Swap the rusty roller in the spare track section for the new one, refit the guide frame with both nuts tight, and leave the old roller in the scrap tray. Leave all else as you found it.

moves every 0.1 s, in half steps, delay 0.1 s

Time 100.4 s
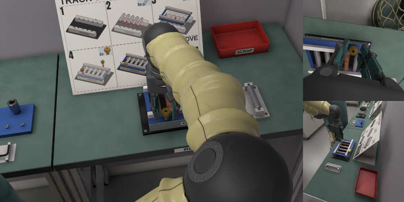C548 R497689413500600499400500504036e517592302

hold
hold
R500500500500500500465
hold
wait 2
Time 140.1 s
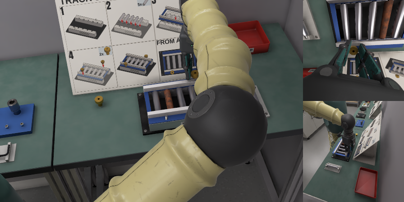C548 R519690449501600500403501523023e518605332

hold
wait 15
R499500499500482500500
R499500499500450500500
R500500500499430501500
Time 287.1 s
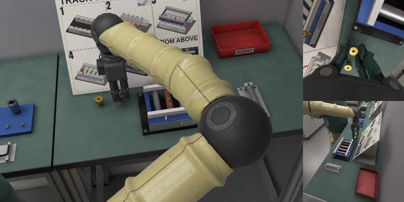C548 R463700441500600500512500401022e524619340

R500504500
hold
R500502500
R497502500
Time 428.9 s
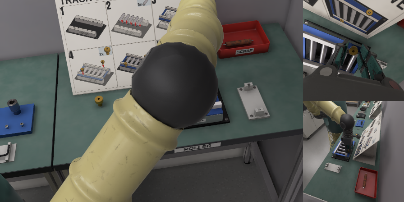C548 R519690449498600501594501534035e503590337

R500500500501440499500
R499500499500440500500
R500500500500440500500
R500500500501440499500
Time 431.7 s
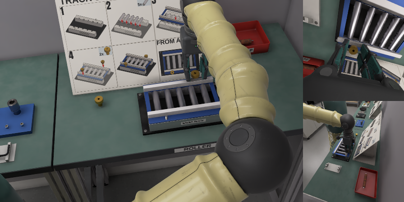C548 R519690449499600501401499489035e530621330

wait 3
R499500499500500500465
hold
R500498500
hold
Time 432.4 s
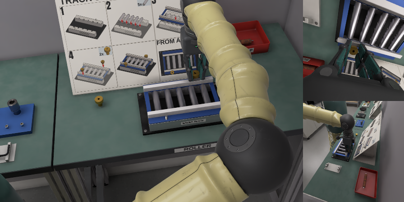C548 R519690449499600501401499489022e530621329

hold
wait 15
R499498499500506500500
R499498499500518500500
R500498500500528500500
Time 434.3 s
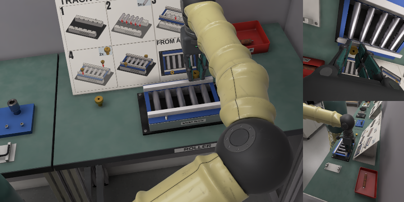C548 R519690449499600501400499493022e530621329

R500498500500530500500
R500498500500530500500
R500498500500530500500
R500498500499530501500
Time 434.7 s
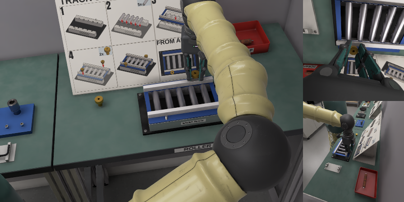C548 R519690449499600501401499516022e528618330

R499498501499530501500
R499498501500530500500
R499498501500530500500
R500498500500530500500
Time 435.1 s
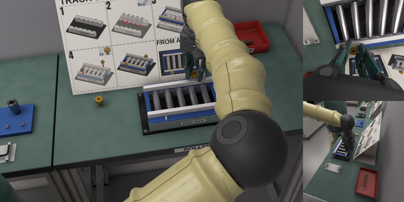C548 R519690449499600501407499538022e527616330

R500498500500530500500
R500498500500530500500
R500498500500530500500
R500498500499530501500
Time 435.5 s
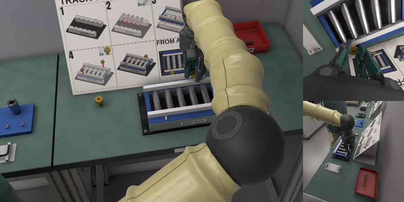C548 R519690449499600501419499558022e525614330

R500498500499530501500
R499498501500530500500
R499498501500530500500
R499498501500524500500
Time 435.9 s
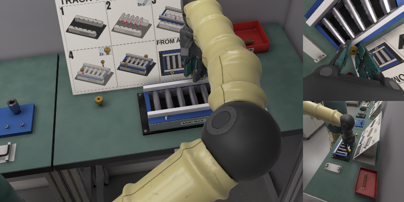C548 R519690449499600501435499576022e524611331

R500498500500512500500
hold
hold
R499498501500512500500
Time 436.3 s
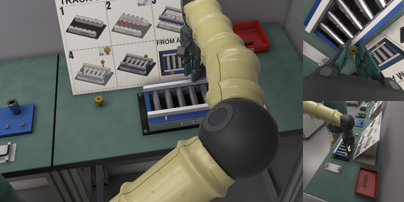C548 R519690449499600501441499581022e523611331

R499498501500540500500
R499498501500560500500
R499498501499566501500
R500500500499566501500
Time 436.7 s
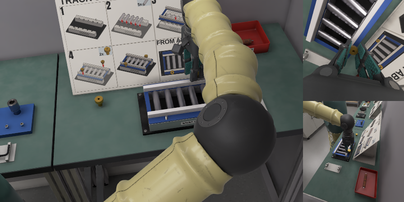C548 R519690449499600501470499596022e520606331

R500500500499566501500
R500500500500566500500
R497500500499566501500
R497500500499566501500
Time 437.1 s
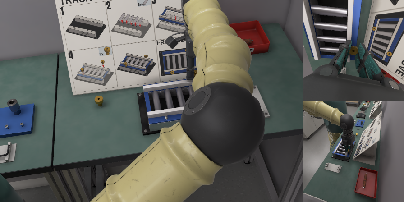C548 R519690449499600501521499598022e515601333

R497500500499566501500
R499500501499568501500
R499500501499568501500
R499500501499566501500
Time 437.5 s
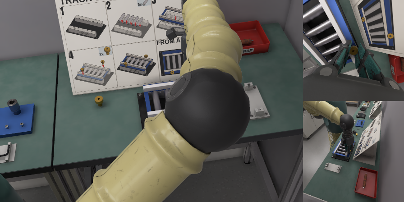C548 R519690449499600502566499575022e509595334

R499500501499566501500
R499500501499568501500
R500500500499556501500
R500500500499528501500
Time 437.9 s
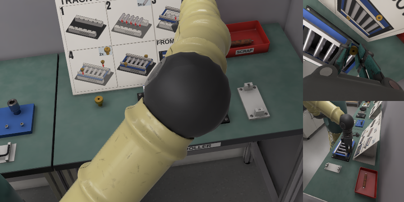C548 R519690449499600502594500535022e503590337

hold
hold
R500500500500500500515
R500500500500500500513
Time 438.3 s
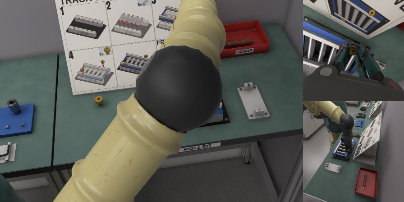C548 R519690449499600502596500528022e502590337

hold
hold
hold
hold
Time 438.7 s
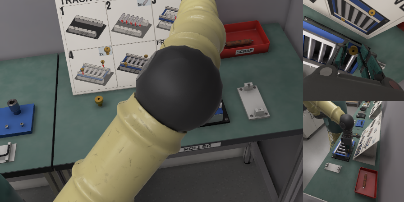C548 R520690449499600502596500528035e502590337

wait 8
R500500500500490500500
R499500501500470500500
R499500501500454500500
R500500500501450499500
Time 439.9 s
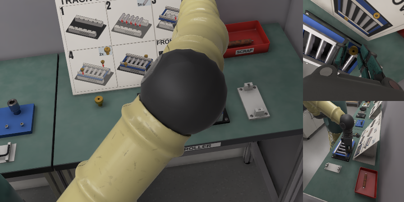C548 R519690449499600502588500547035e505592336

R500500500501450499500
R499498499500450500500
R500500500500450500500
R500502500500450500500
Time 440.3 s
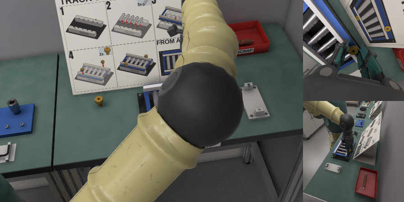C548 R519690449499600502564500577035e511596334

R499500501500450500500
R500498500501460499500
hold
R497500500500496500500
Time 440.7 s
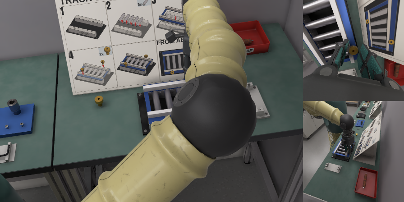C548 R520690449499600502540499592035e514599332

hold
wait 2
R500498500
hold
hold
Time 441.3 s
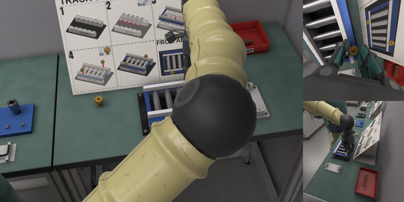C548 R519690449499600502540499592035e514600333

R500500500500500500465
hold
hold
hold
hold
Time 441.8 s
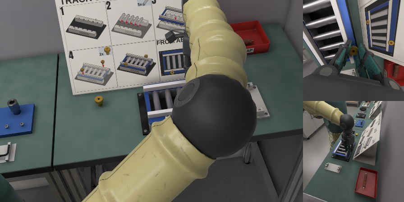C548 R519690449499600502540499592023e514600333

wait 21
R500500500500504500500
R500500500500512500500
R500500500500518500500
R500500500500520500500
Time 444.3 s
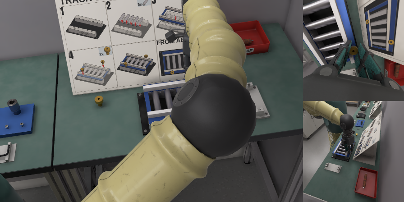C548 R519690449498600502545499589022e513599333

R500500500500520500500
R500500500500520500500
R500500500500518500500
R500500500500514500500
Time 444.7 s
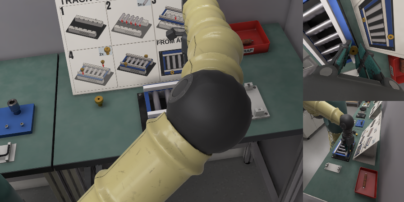C548 R519690449499600502557499582022e512597333

R500500500500510500500
R500500500500508500500
R500500500500508500500
R500500500500508500500
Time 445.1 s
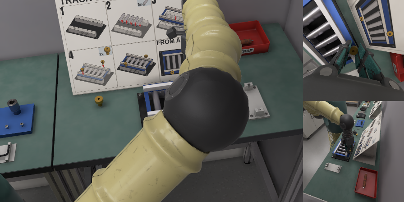C548 R519690449499600502561499579022e511597334

R500500500500510500500
R500500500500510500500
R500500500500508500500
R500500500500498500500
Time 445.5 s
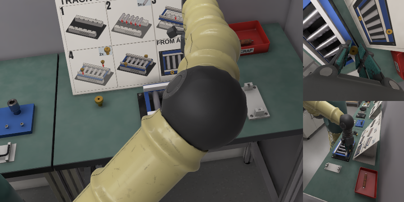C548 R519690449499600502566499576022e511596334

hold
hold
hold
hold
R500500500500498500515
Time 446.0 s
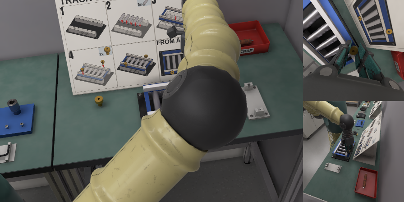C548 R519690449499600502565499576022e511596334

R500500500500500500513
R500500500500500500500
hold
hold
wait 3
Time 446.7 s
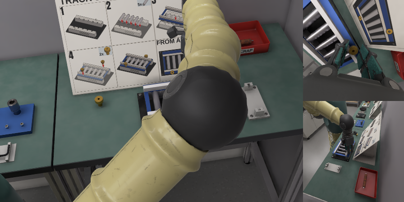C548 R520690449499600502565499576035e511596334

hold
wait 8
R500484500500500500505
R499468499500498500508
R490462496499488499500
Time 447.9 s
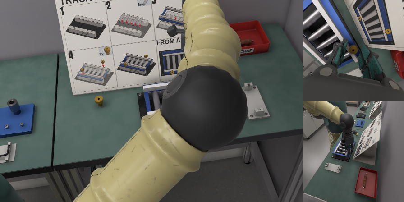C548 R519686449499600502564499577043e510595333

R479468493499480499500
R465476489499474499500
R452482485499468499500
R448492484499466499500
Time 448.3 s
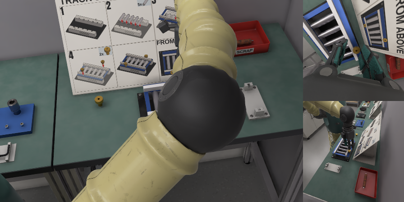C548 R512681447500600501548499588043e509593330

R449498485499468499504
R452502488497468500500
R451500492499468501500
R451500492500468500500
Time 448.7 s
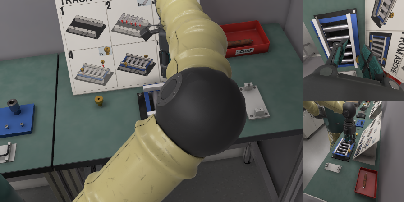C548 R501681444500600500524500597043e509592328

R451502492500468500504
R451502492499468501497
R451502492499468501500
R449504491500468500500
